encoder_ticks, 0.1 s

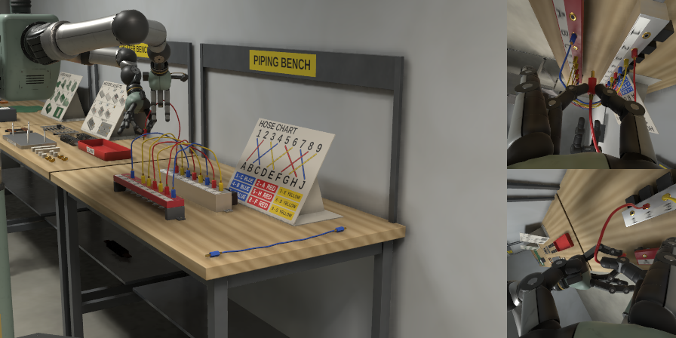R joints 116 70 -114 131 -42 9 -90, 481 -145 326, 28 61 -74, -31 -67 -67, 24, tips 0 -22 129, 23 101 131, 0 20 131, -23 101 131. L joints 79 26 -89 111 -51 -1 -3, 429 -114 218, -7 -63 -77, 99 6 -14, 6, tips 0 13 144, 23 -86 142, 0 -11 145, -23 -78 145. Torso joints 874. Base. Camera -555 -2437 608, 52 83 -21, 85 -53 0
3365,2842,750,3538,1570,2146,1029,24,0,-22,129,23,101,131,0,20,131,-23,101,131,2947,2345,1032,3306,1467,2037,2011,6,0,13,144,23,-86,142,0,-11,145,-23,-78,145,874,0,0,2048

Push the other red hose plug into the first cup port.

3386,2863,760,3548,1541,2164,1030,24,0,-21,129,23,103,128,0,20,131,-23,103,128,2943,2346,1032,3314,1468,2023,2022,0,0,-11,131,23,-89,140,0,24,122,-23,-77,145,874,0,0,2048
